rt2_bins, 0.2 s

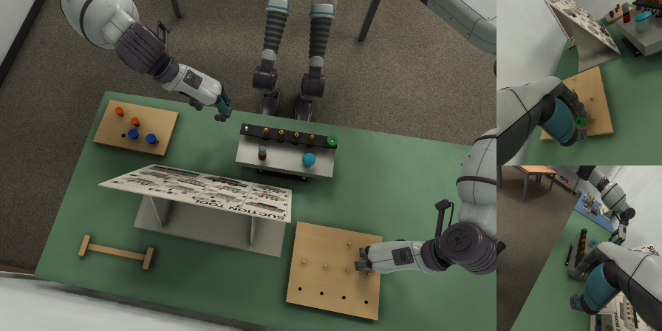R 610 -183 956, 0 0 -100, 17 99 0, 40, tips 22 28 153, 34 89 154, 9 88 155. L 903 307 845, 0 0 -100, -34 94 0, 19, tips 21 -35 153, 34 -72 155, 8 -76 155. Base. Camera 1053 37 1772, -35 -10 -93, -19 98 -3

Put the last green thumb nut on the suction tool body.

0 128 128 128 128 128 128 169 128 128 128 128 128 128 128 128 128 127 128 137 128 128 132 246 128 128 128 128 128 128 128 128 128 128 128 128
